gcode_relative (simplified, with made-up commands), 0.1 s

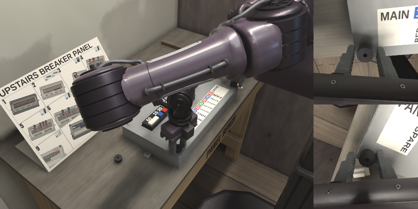R 263 -221 902, 0 -1 -100, 88 48 0, 36. L 267 195 903, 1 0 -100, -18 -98 0, 36. Base. Camera -24 693 1572, 45 -61 -65, -81 -59 -1

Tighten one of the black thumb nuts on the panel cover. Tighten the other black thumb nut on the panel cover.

T1 G91 G1 X0.0 Y0.6 Z-0.1 A0.0 B0.1 C12.9 S35.9
T2 G91 G1 X0.0 Y0.0 Z0.0 A0.0 B0.0 C12.9 S36.0
